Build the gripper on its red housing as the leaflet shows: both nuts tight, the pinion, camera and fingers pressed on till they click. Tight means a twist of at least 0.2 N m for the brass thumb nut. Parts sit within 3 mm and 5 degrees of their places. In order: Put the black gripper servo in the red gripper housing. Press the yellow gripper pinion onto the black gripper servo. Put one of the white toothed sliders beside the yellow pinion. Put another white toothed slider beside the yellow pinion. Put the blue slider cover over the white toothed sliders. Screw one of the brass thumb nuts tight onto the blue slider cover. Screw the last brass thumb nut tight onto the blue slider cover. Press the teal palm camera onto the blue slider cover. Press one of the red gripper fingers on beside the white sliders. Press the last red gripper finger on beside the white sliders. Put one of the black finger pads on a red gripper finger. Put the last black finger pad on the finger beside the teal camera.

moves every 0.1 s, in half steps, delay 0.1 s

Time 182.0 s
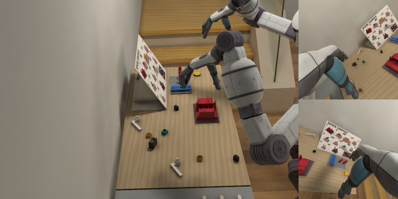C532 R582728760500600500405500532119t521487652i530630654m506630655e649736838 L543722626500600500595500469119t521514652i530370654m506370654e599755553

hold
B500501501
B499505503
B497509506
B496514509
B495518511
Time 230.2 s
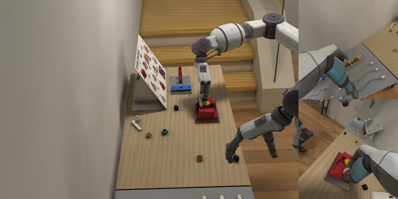C532 R558787707498600498491498400003t522540653i524573655m509555579e659728778 L571722511500600500600500497119t521514652i530370654m506370654e645755457

R500508500
R500506500
hold
hold
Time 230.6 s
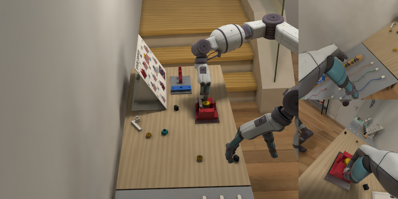C532 R558789707498600498491498400003t522540653i524572655m509555579e659728778 L571722511500600500600500497119t521514652i530370654m506370654e645755457

Rt502515496i502485495
Rt501507498i501493498
R500504500t500499500i501500500
Ri500501500
hold
R501504502
R501504502t501500500i500501500
Rt500496500i499504500
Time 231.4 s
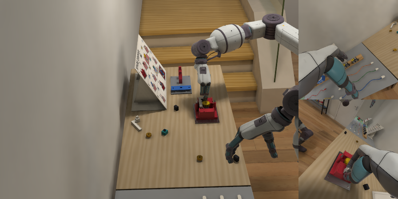C532 R558789708498600498491498400006t521538653i524575655m509555579e659728778 L571722511500600500600500497119t521514652i530370654m506370654e645755457

Rt500494500i499508499m500499506
Ri499508499m500499505
Rt500499500i499509500m500499510
Rt500502500
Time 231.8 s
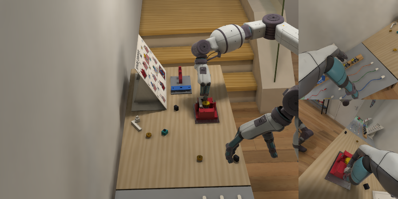C532 R558789708498600498491498400013t521533653i524578653m509554583e659728778 L571722511500600500600500497119t521514652i530370654m506370654e645755457

Ri499508501m500501505
Ri499508501m500500503
Rm500500503
Ri498509502
Rm499500502
Ri498510503
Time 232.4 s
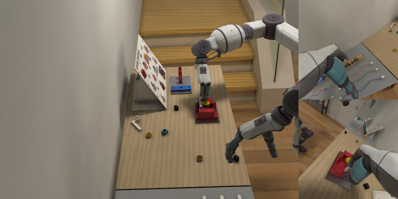C532 R558789708498600498491498400011t521535653i523579653m509554592e659728778 L571722511500600500600500497119t521514652i530370654m506370654e645755457

R500500496
R500498496
R500494496i498510502
R500486496500502500500e498490501
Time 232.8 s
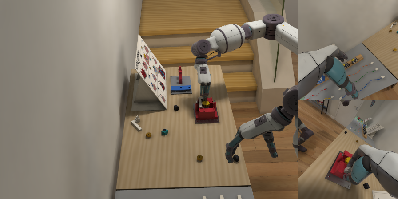C532 R558789708498600498491498400011t521535653i523580655m508554593e659728778 L571722511500600500600500497119t521514652i530370654m506370654e645755457

R496474493e499486498
R491462491500506500500t500499500i499509501e495484496
R476460493499518498500i500503500
R459462493499530498500i501495499
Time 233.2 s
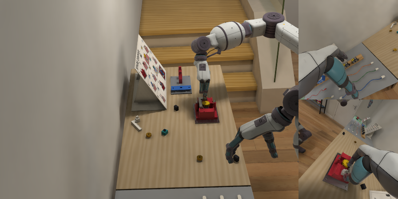C532 R556783707499600498487498401016t521535653i522589656m508554593e659726777 L571722510500600500600500497119t521514652i530370654m506370654e646755457

R443470488500544500500t500498500
R429476483500554500500i500495499
R422480479500560500500t500497500i500499499e475470484
R420486480500562500500t500499500
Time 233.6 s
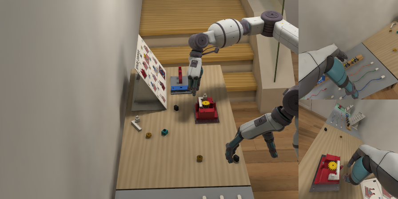C532 R543777705500600498454498411015t521533653i523584655m508554593e655723775 L571722511500600500600500497119t521514652i530370654m506370654e645755457

R420492480501562502500t500499500i500501500
R420498480499564503500t500499500e462466473
R418498484500564504500
R415498483502564503500e450476464
